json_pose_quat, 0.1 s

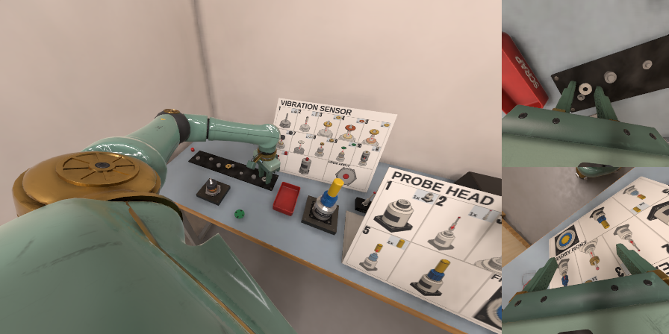R 547 -226 250, 0 0 -100, -5 100 0, 110. L 466 368 18, 0 0 -100, 15 99 0, 36. Base. Head 48 45. Camera 110 60 546, 47 53 -71, 74 -67 0
{"right": {"position": [0.547, -0.226, 0.250], "rotation": [0.000, 0.027, -1.000, 0.000], "gripper": 0.110}, "left": {"position": [0.466, 0.368, 0.018], "rotation": [0.001, -0.073, -0.997, 0.002], "gripper": 0.036}, "base": [0.000, 0.000, 0.000], "head": [0.836, 0.784]}

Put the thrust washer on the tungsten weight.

{"left": {"position": [0.467, 0.368, 0.018], "rotation": [0.000, -0.073, -0.997, 0.002], "gripper": 0.032}}
